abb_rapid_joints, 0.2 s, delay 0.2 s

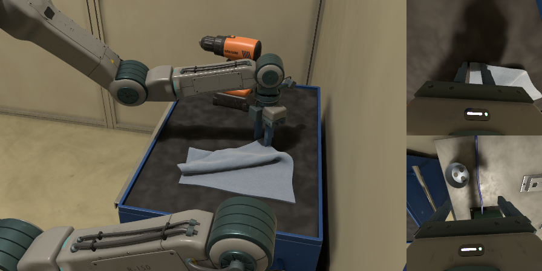R joints 48 0 68 0 -116 0, 725 -240 204, 0 0 -100, 0 -100 0, 110. L joints 42 14 59 11 -101 37, 709 392 95, 0 0 -100, 71 -71 0, 32. Torso joints 915. Camera 748 -546 770, -18 79 -59, 98 22 0
T_ROB_R: MoveAbsJ [48.0,0.0,68.0,-0.1,-115.8,0.0], vmax, fine, tool0;
T_ROB_R: g_MoveTo 110.0;
T_ROB_L: MoveAbsJ [42.1,14.3,58.6,10.9,-101.1,37.5], vmax, fine, tool0;
T_ROB_L: g_MoveTo 31.6;
Set_torso [915.0];

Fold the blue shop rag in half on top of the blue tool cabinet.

T_ROB_R: MoveAbsJ [48.1,-0.1,67.7,-0.2,-115.6,0.0], vmax, fine, tool0;
T_ROB_L: MoveAbsJ [42.2,14.3,58.1,10.8,-100.8,37.4], vmax, fine, tool0;
T_ROB_L: g_MoveTo 0.0;
